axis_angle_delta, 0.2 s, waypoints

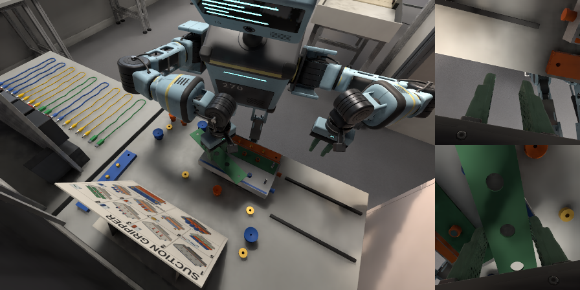R 462 -15 130, 1 -2 -100, 85 -53 2, 51. L 358 321 158, 0 0 -100, -21 -98 0, 30. Base. Camera 841 85 729, -56 -15 -82, -30 95 3

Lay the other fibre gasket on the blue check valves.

right position: -0.2 2.7 0.0; rotation: 0.00 0.00 1.00 9.5; gripper: 4.2
left position: 0.0 0.0 0.0
base: 0.0 0.0 0.0
